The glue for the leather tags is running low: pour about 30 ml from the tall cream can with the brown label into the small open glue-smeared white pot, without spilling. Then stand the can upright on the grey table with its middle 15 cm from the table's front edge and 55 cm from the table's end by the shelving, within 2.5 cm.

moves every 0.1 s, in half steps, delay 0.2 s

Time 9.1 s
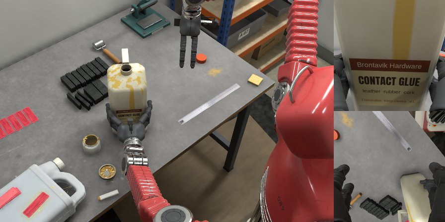C550 R531730517500600500494500400126t518426647i518574647m482574647r482426647e612665518 L480768481486500599599500514126t518577644i518427646m482427646r482574645e517734355

Lt500497501i500502501m500503501r500498501
Lt500492503i500506503m500508503r500495503
Lt500491503m500505503
Lt500496502i500506502m500503502r500495502
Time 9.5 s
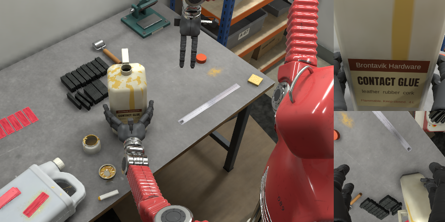C550 R531730517500600500494500400126t518426647i518574647m482574647r482426647e612665518 L480768481486500599599500514126t518578644i518420644m482421644r482580643e517734355

Lt500501500i500505501m500503501r500494501
Lt500502500i500504501m500504501r500495501
Lt500499500i500505500r500496500
Lt500496500i500505500m500505500r500495500
